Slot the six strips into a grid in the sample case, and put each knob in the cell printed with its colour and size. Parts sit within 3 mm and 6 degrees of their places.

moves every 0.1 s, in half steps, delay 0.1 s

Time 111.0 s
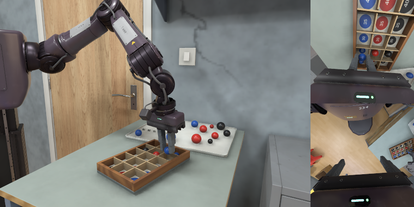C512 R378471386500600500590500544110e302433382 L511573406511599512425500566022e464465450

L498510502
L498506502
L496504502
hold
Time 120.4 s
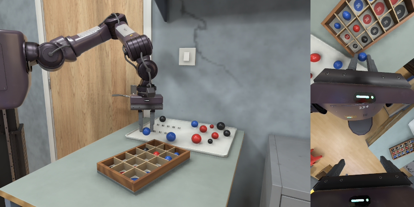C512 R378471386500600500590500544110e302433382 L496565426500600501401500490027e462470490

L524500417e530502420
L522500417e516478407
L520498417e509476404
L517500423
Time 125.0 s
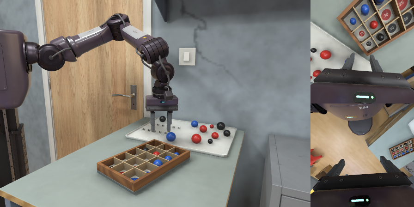C512 R378471386500600501590500544110e302433382 L507567444499600508401500487047e460467491

L503496602506498500500
L503496602506498500500
L503498604506498500500
L503498604506498500500
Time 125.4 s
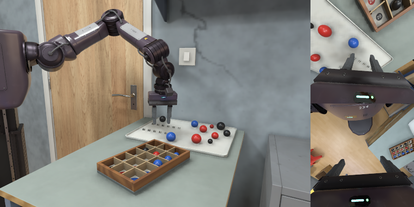C512 R378471386500600501590500544110e302433382 L509566470498599513401500485047e453462497

L503498602504498500500
L501498602504498500500
L501498602506498500500
L503498602506498500500
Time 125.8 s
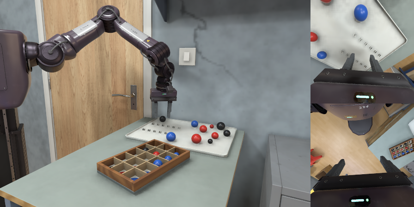C512 R378471386500600500590500544110e302433382 L510566493497599516401500484047e449459500

L503498600504498500500
L502500594504498500500
L500500584504498500500
L499504568504498500500
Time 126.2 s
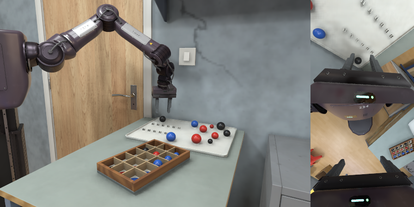C512 R378471386500600500590500544110e302433382 L511567514497598519402500482047e448459501

L498508552e508516507
L497512538502500500500e510518507
L498514528502500500500e510516503
L497512516
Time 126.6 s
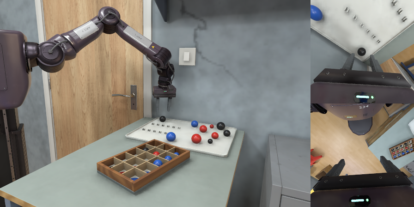C512 R378471386500600500590500544110e302433382 L512569523496598520402500482047e449461502

L498508506
L498504500
hold
hold
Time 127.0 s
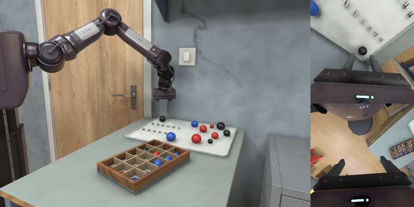C512 R378471386500600500590500544110e302433382 L512571524496598521402500482047e449462503

hold
L496500502500504500500
L496502502500508500500
L496506502500512500500
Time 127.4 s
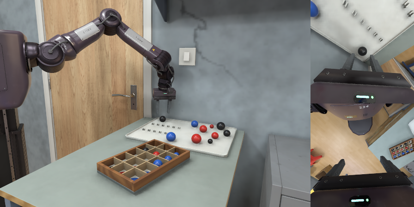C512 R378471386500600500590500544110e302433382 L512572524496598521401500485047e449462503

L496510502500512500500
L496518502500508498500
L496524502500506498500
L498524500
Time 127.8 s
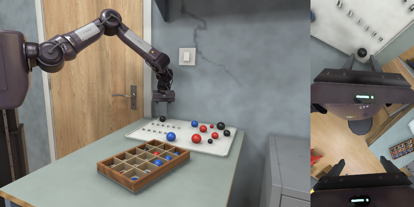C512 R378471386500600500590500544110e302433382 L511576524499598521400500492047e450463503

L498520502
L496514502
L496506500
hold
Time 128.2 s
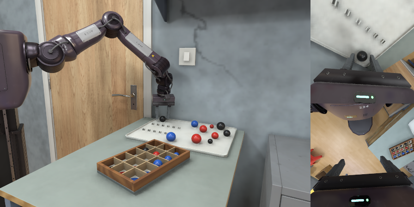C512 R378471386500600500590500544110e302433382 L511580524499598521400500492047e451465503

hold
L498498502
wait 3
L496498500500500500460
L496498500500500500460
L498498502500500500460
